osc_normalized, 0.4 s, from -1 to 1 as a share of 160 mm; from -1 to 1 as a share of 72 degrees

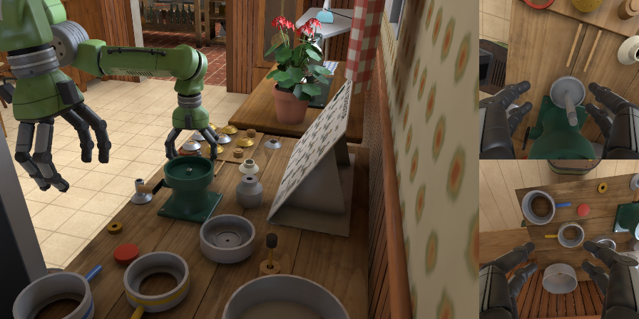R 487 -107 272, 18 1 -98, -6 100 0, 72, tips 18 -44 147, 18 44 147, -18 44 147, -18 -44 147. L 432 315 74, 0 0 -100, 92 40 0, 87, tips 18 51 147, 18 -51 147, -18 -51 147, -18 51 147. Base. Camera 936 -465 574, -37 79 -48, 90 43 1

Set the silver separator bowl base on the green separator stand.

[0.000, 0.000, 0.000, 0.000, 0.000, 0.000, -0.14, 0.000, 0.000, 0.000, 0.000, 0.000, 0.000, 0.000, 0.000, 0.000, 0.000, 0.000, 0.000, 0.015, -0.004, -0.035, 0.000, 0.000, 0.000, -0.37, 0.000, 0.000, 0.000, 0.000, 0.000, 0.000, 0.000, 0.000, 0.000, 0.000, 0.000, 0.000, 0.000, 0.000, 0.000]
